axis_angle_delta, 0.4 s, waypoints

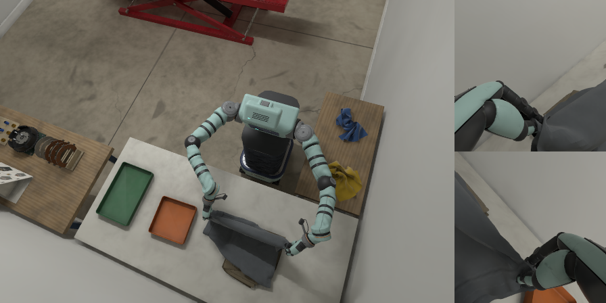R 740 -116 147, 17 0 -98, 98 0 17, 0, tips 13 32 105, 18 43 105, 3 41 105. L 745 314 238, 14 -40 -91, -93 25 -26, 0, tips 10 -34 104, 19 -41 105, 4 -39 104. Base. Camera 808 177 1580, -30 -22 -93, -37 92 -10

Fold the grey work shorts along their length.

right position: 0.1 0.0 -0.1; thumb: 0.5 3.6 -2.2; index: -0.2 -2.2 -1.3; middle: 0.1 -1.1 -0.6
left position: 0.1 0.0 0.0; rotation: 0.37 -0.04 0.93 0.1; thumb: 0.8 -3.4 -2.0; index: -0.4 2.4 -1.4; middle: 0.0 1.0 -0.6
